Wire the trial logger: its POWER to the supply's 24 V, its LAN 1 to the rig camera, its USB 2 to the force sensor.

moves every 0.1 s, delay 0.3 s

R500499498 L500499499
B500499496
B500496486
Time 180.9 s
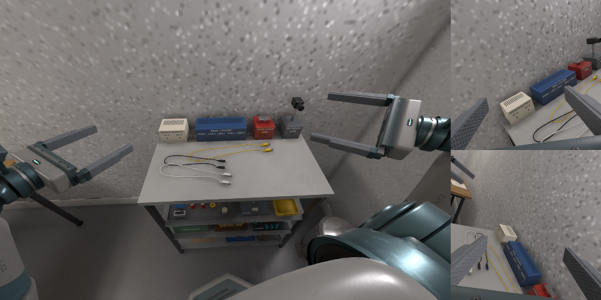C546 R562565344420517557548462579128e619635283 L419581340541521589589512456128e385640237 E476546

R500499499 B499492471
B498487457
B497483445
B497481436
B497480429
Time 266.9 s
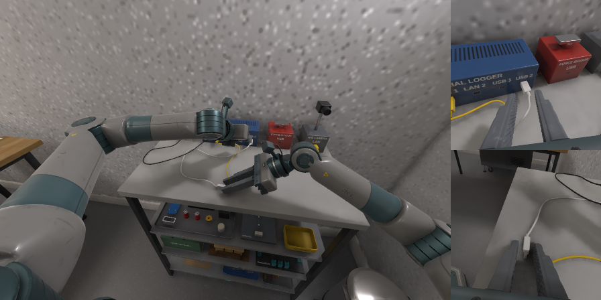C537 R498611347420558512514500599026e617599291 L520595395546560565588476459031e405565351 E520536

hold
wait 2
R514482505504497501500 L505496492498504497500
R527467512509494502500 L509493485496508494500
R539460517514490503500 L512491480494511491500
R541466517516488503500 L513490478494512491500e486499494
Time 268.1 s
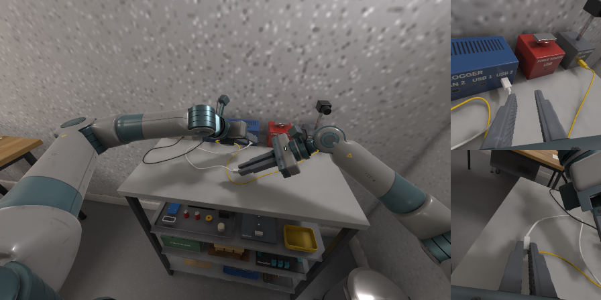C537 R514597354415552510498478597010e623595289 L526591387563558551577462448031e399564349 E520536

R536485515519486503500 L513490477494513490500
R536486515519486504500 L513490476494513491500
R536486515519486504500 L513489476494513491500
R536486515519485504500 L512489476494513491500e495501497
R536485515519485503500 L511489477494512491500e495502497
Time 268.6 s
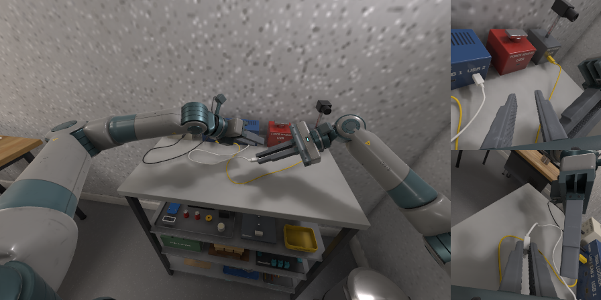C537 R529591361411545505481452586010e624595288 L531588378578553533560447440031e395566347 E520536

R535485514519486503500 L511489477494512491500e497503498
R534486513519487503500 L511490478494512491500e499506499
R524490509514491502500 L508492484496509493500e501505500
R513494505 L505495491
hold
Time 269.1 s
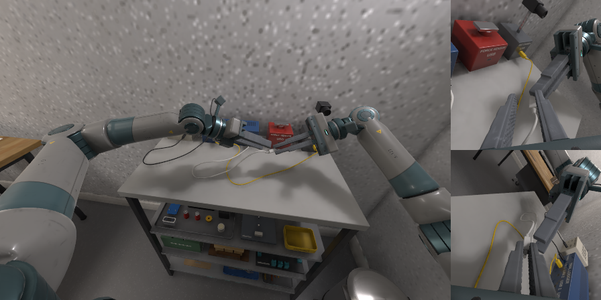C537 R544587368408540498468430564010e622591291 L536585368589544514542435436031e393568346 E520536

hold
hold
hold
hold
hold
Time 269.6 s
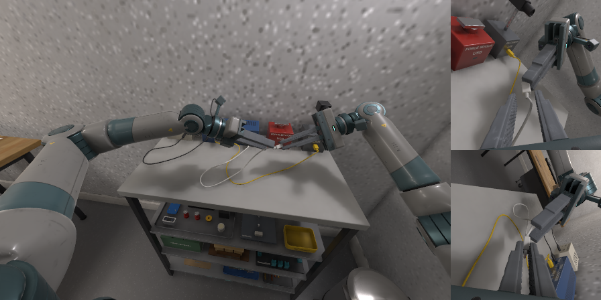C537 R547585369408539497466426558010e621589293 L537583366591541509537433436031e393568345 E520536

L501499498
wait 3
L507502498
L513506499499500500500
L519509499
L520509500499501500500
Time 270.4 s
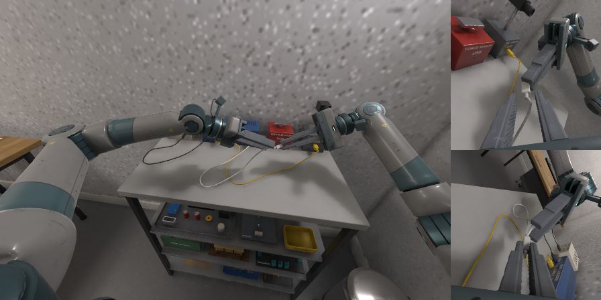C537 R547585369408539497466426558010e621589293 L538583366591541509537433436031e394568346 E520536

L515505499
hold
hold
hold
L500499498501500500469
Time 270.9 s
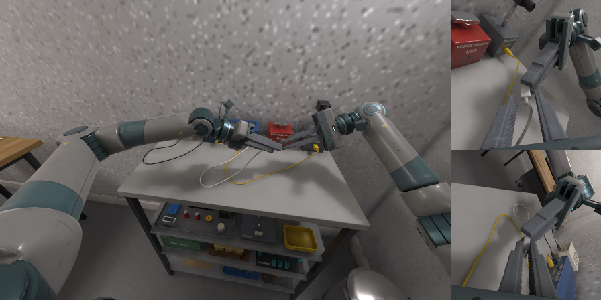C537 R547585369408539497466426558010e621589293 L544586366591541508536432437031e399570348 E520536

hold
hold
L500499499500500500500
hold
hold
R500499498500500500516
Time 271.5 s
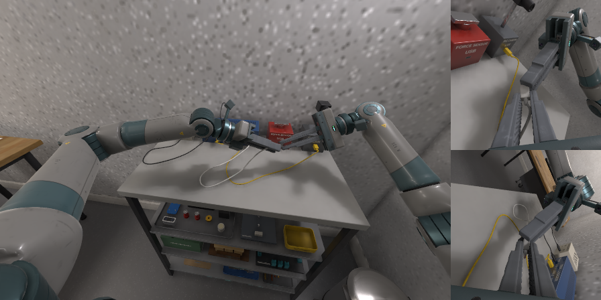C537 R547585369408539497466426558010e621589293 L544587366591541508536432436015e400570348 E520536

hold
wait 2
R502498499
R514493500
R526488500 L501500499500499501500
R530486499 L503504503503494504500
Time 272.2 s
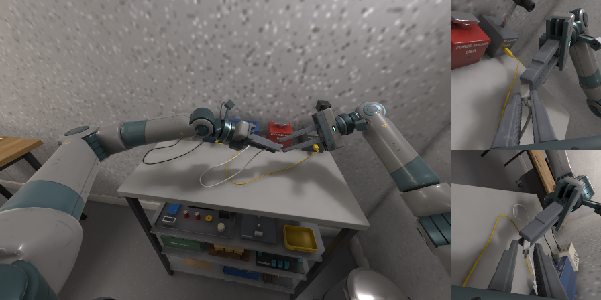C537 R547585369408539497466426558026e621589293 L544587367591541508536432436015e400570348 E520536

R526487496 L506507508506489508500
R520487490 L508510513508485511500
R518485483499501500500 L509510516509483513500e531495513
R516484477 L509510517509482513500e536493514
R515483473499501501500 L508509516509482513500
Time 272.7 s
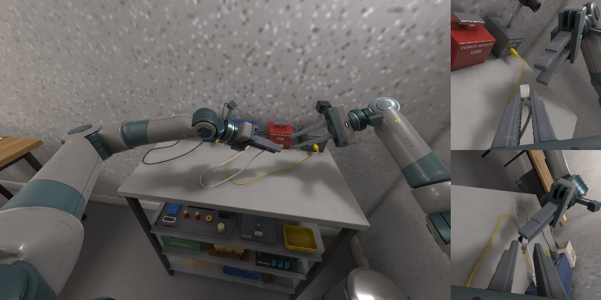C537 R557580369408539497466426558026e624585292 L545589369586547518547438437015e403570350 E520536

R514483472499501501500 L507508516509482513500
R514482472499501501500 L507508516509482513500
R514482472499501500500 L507508516510482513500
R515482471499501500500 L506508515510482513500
R514483471499501500500 L506509515509482513500
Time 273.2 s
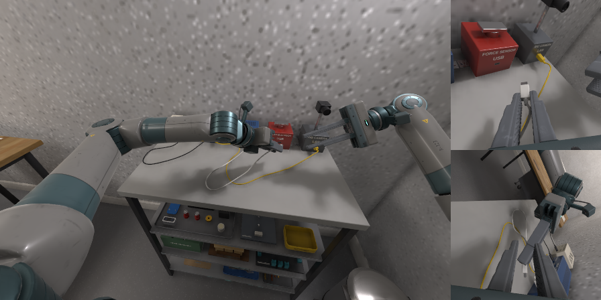C537 R563574359408539498468427560026e632586284 L549594376569558544571456445015e419567356 E520536

R514483471499501501500 L506509515509482513500
R514482471499501501500 L506509516509482514500e557490504
R514483472499501500500 L506510516509482514500e559491501
R513482472499501500500 L507512517509482514500e558492499
R513482472499501500500 L509514519509483513500
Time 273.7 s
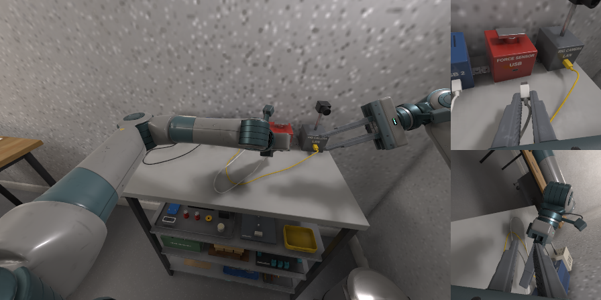C537 R570567347408538500470427562026e640585275 L551598383544561566589477461015e440564359 E520536

R513483472498502500500 L512520522508485511500e554500494
R512483473 L514523524507488509500e547496493
R508487480 L510517518e531492495
L505509510
hold
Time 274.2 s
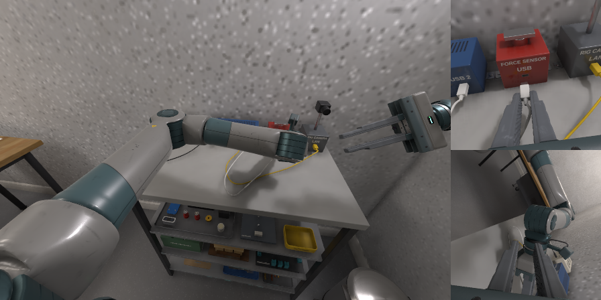C537 R575561336408538502471428564026e646583266 L556605392516558580598498482015e462562358 E520536

hold
L499499500500500500500
hold
R500499499
hold
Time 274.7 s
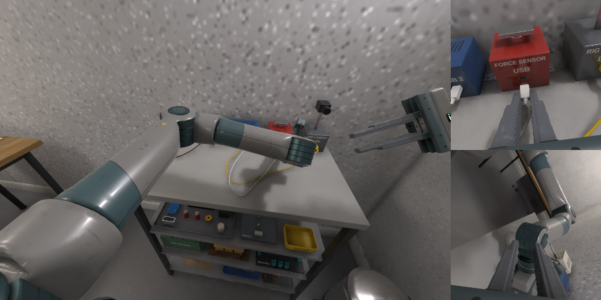C537 R577558334408538501471429564026e648582265 L557607394513557581599500484015e466559357 E520536

L498499500
hold
hold
hold
hold
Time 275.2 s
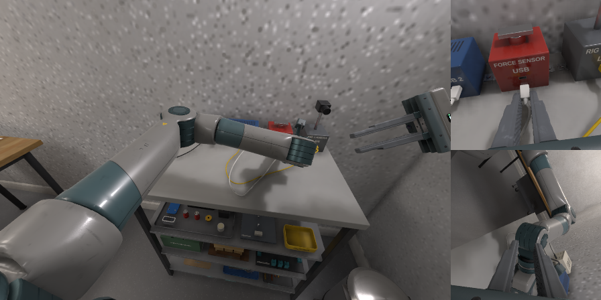C537 R577558334408538501471429564026e647582265 L557607395513556582599500484015e466559357 E520536

L498498502
L498498504
L499498506
L499498506
L500498506
L500498506
L500499507501500499500
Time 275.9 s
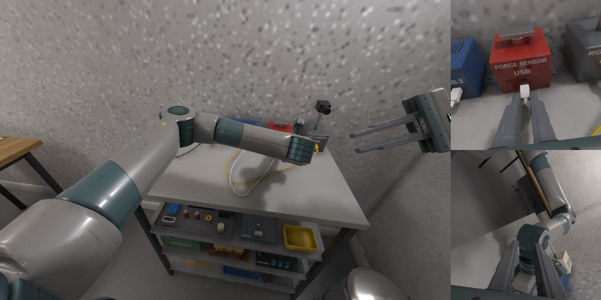C537 R577558334408538501471429564026e647582265 L557606396513557581599500484015e465559357 E520536

L500499507
L500499508
L500499510
L500499511
L500499512
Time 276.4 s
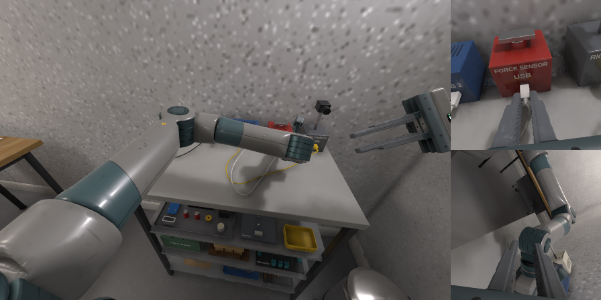C537 R577558334408538501471429564026e647582265 L558606398513556582599500484015e465559358 E520536

hold
hold
hold
L499499503
L498499498
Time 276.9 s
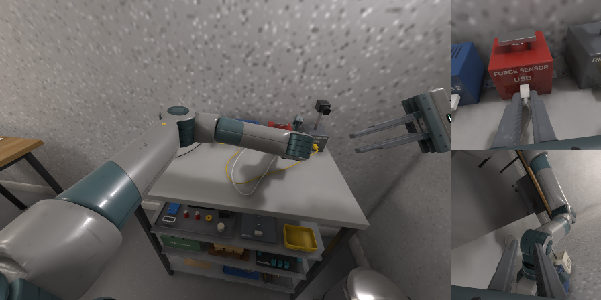C537 R577558334408538501471429564026e648582266 L558606400513557581599500484015e465559358 E520536

L497499497
R498499499
hold
L498499497
hold
hold
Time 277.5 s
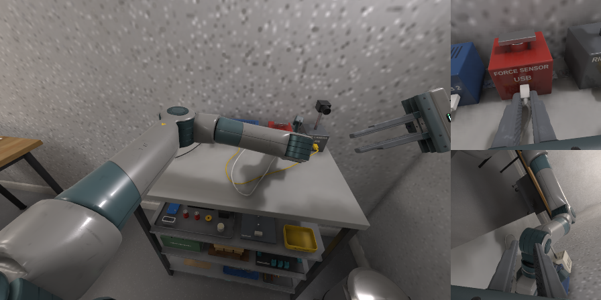C537 R577558334408538501471429564026e647582265 L558606399514556582599500484015e465559357 E520536

L498499499500500500513
L498499500
hold
hold
hold
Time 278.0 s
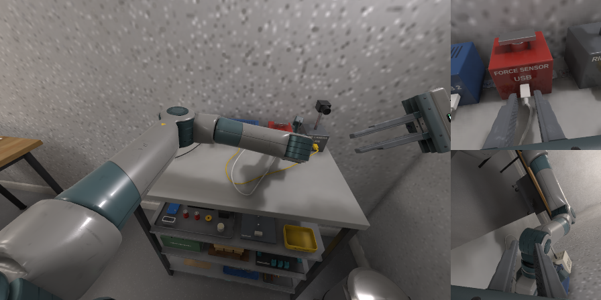C537 R577558334408538501471429564026e647582265 L557606399514556582599500484028e465560357 E520536

hold
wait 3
L498489492
L497479485500500500505
L496470477
L495467472500500500513e503475499
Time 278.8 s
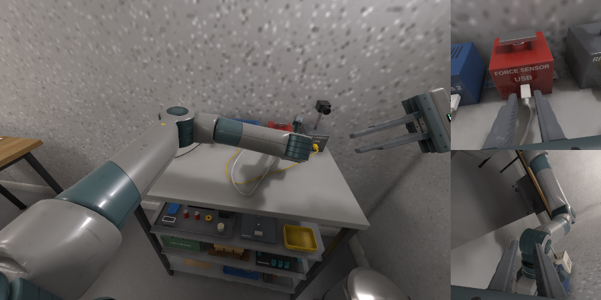C537 R577558334408538501471429564026e647582265 L557606399513556582599500484028e465559357 E520536

L494465464e505460497
L492464458500500500514e506450495
L491463453e509443491
L491465454e509444489
L492474466e508458490
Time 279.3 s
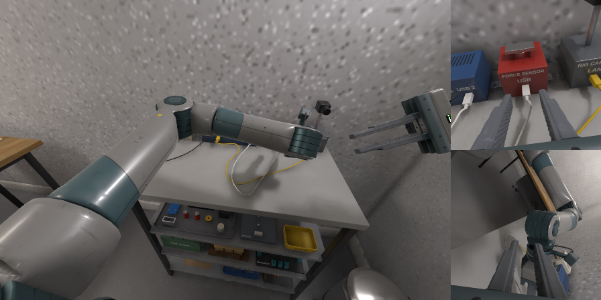C537 R577559334408538501471429564026e647582265 L556593387514555582599500483060e466547357 E520536

Le505477494
hold
hold
hold
hold
